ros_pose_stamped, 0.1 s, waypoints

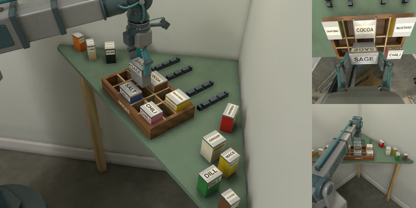R 616 260 150, 0 0 -100, 69 -72 0, 69. Camera 782 -543 711, -11 74 -66, 99 14 0
pose: {position: {x: 0.6158, y: 0.2601, z: 0.1503}, orientation: {x: 0.928, y: 0.373, z: -0.002, w: 0.000}}
gripper: {position: 0.0691}

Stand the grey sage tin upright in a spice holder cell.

pose: {position: {x: 0.6203, y: 0.2567, z: 0.1203}, orientation: {x: 0.928, y: 0.373, z: 0.000, w: 0.002}}
gripper: {position: 0.0593}
